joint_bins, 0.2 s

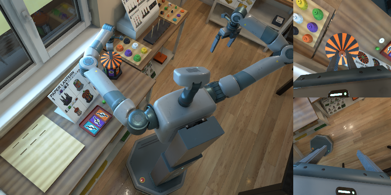R joints 13 112 12 119 -58 100 -148, 360 -484 475, 0 0 -100, 0 -100 0, 128. L joints 92 21 -95 65 -87 86 -63, 750 148 216, 0 0 -100, -96 29 0, 27. Torso joints 734. Base. Camera -291 456 1490, 42 -28 -87, -41 -91 9

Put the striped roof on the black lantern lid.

128 128 128 128 128 128 128 255 128 128 128 128 128 128 128 83 128 128 128 128
